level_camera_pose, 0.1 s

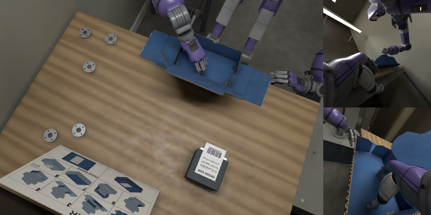R 137 975 503, 5 100 1, 57 -2 -82, 81, tips 15 -3 124, 21 92 126, 4 94 125, -13 94 122. L 465 1045 449, -90 42 11, 41 91 -6, 39, tips 15 -20 125, 21 -74 126, 4 -74 125, -13 -75 121. Base. Camera 1792, -1 96 29, 100 1 0
R534744376505600501557498418081t500500500i500500500m500500500r500500500 L616761362410542511541591494039t500500500i500500500m500500500r500500500 B500500500

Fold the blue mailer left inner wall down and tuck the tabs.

R534747376506600501557497418066t500504501m500499501 L615761362410542511542591494056t500509500i500492500m500492500r500492500
